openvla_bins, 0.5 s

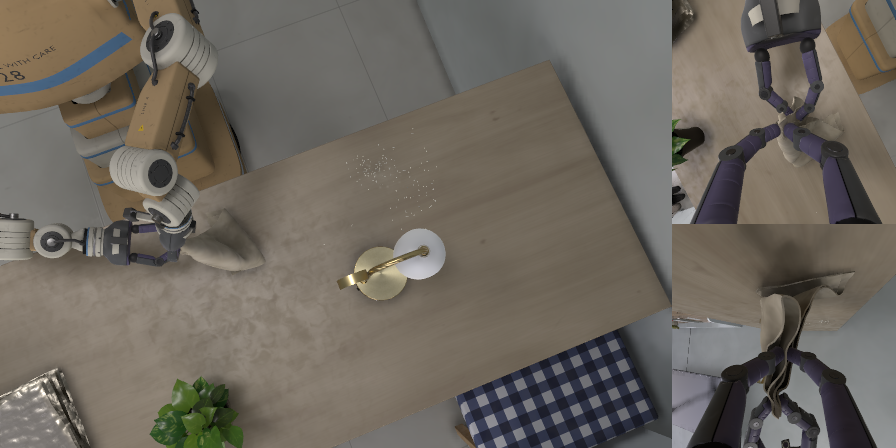R -336 45 1075, 93 6 37, -1 -99 17, 0, tips 0 -7 147, 0 9 148. L -320 39 1011, -25 34 91, 7 -93 36, 2, tips 0 7 147, 0 -11 147. Camera 1937, 0 -17 -99

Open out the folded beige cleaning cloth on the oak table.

128 128 128 128 128 128 0 128 128 128 128 128 128 130 126 119 128 128 128 0 128 130 129 128 126 129
